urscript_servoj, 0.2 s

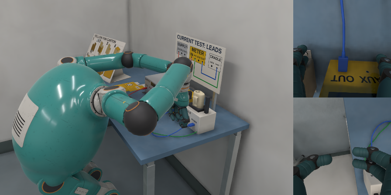R joints 120 136 -68 133 119 -100 -44, 281 -417 151, 0 0 -100, 30 95 0, 33, tips 0 -26 129, 12 25 130, -12 25 130. L joints 129 11 -75 65 95 -91 -17, 468 -179 34, 0 0 -100, 16 99 0, 126, tips 0 75 145, 12 -73 147, -12 -74 147. Torso joints 330. Base. Camera -331 -1010 668, 55 72 -43, 80 -60 1
servoj([2.0999, 2.3764, -1.1838, 2.3260, 2.0843, -1.7403, -0.7687]) # right
rq_move(187) # right
set_thumb([0.000, -0.026, 0.129]) # right
set_index([0.012, 0.025, 0.130]) # right
set_middle([-0.012, 0.025, 0.130]) # right
servoj([2.2454, 0.1892, -1.3173, 1.1373, 1.6506, -1.5914, -0.3039]) # left
rq_move(0) # left
set_thumb([0.000, 0.075, 0.145]) # left
set_index([0.012, -0.073, 0.147]) # left
set_middle([-0.012, -0.074, 0.147]) # left
set_torso([0.330])
set_base([0.000, 0.000, 0.0000])

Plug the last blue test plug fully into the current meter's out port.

set_thumb([0.000, -0.026, 0.130]) # right
set_index([0.012, 0.025, 0.131]) # right
set_middle([-0.012, 0.025, 0.131]) # right
servoj([2.2718, 0.2012, -1.2920, 1.1552, 1.6674, -1.6219, -0.2881]) # left
rq_move(1) # left
set_middle([-0.012, -0.074, 0.146]) # left
